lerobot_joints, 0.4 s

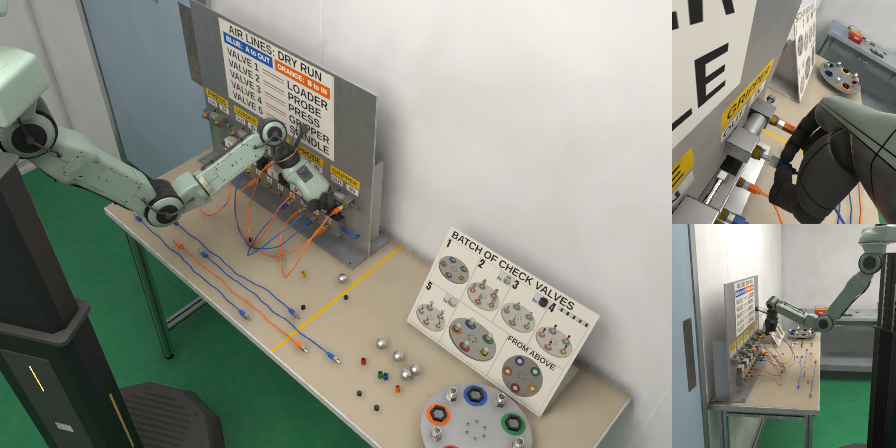R joints 44 29 83 -30 -94 73, 482 -514 188, 19 -3 -98, -51 -86 -7, 0, tips 22 42 129, 24 67 131, 8 54 75, -13 52 67. Torso joints 792. Base. Camera -844 -903 1464, 69 18 -70, 25 -97 0
{"j1.pos": 44.0, "j2.pos": 29.4, "j3.pos": 83.4, "j4.pos": -29.9, "j5.pos": -94.2, "j6.pos": 73.4, "grip.pos": 0, "thumb_x.pos": 22.5, "thumb_y.pos": 42.0, "thumb_z.pos": 128.9, "index_x.pos": 24.4, "index_y.pos": 67.2, "index_z.pos": 131.4, "middle_x.pos": 8.0, "middle_y.pos": 54.0, "middle_z.pos": 75.0, "ring_x.pos": -13.4, "ring_y.pos": 52.2, "ring_z.pos": 67.3, "t1.pos": 792.1, "forward.pos": 0.0, "left.pos": 0.0, "turn_left.pos": 0.0}

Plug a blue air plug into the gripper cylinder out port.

{"j1.pos": 44.0, "j2.pos": 29.4, "j3.pos": 83.2, "j4.pos": -29.8, "j5.pos": -93.4, "j6.pos": 74.3, "grip.pos": 0, "thumb_x.pos": 23.8, "thumb_y.pos": 53.5, "thumb_z.pos": 123.3, "index_x.pos": 26.9, "index_y.pos": 54.3, "index_z.pos": 123.9, "middle_x.pos": 8.0, "middle_y.pos": 53.7, "middle_z.pos": 75.8, "ring_x.pos": -13.4, "ring_y.pos": 52.1, "ring_z.pos": 67.4, "t1.pos": 792.1, "forward.pos": 0.0, "left.pos": 0.0, "turn_left.pos": 0.0}
